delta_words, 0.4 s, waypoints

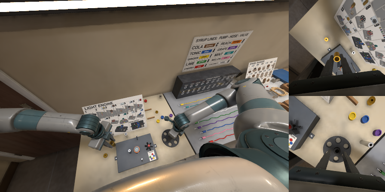R 210 757 239, 0 100 0, 69 0 72, 50. L -201 639 160, 12 99 -3, 24 0 97, 27. Base. Camera 810, 0 76 65, 100 0 0

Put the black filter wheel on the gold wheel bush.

R right 0 tipaway 0 L right 97 up 1 near 27 tipaway 0 close 10 B500500500
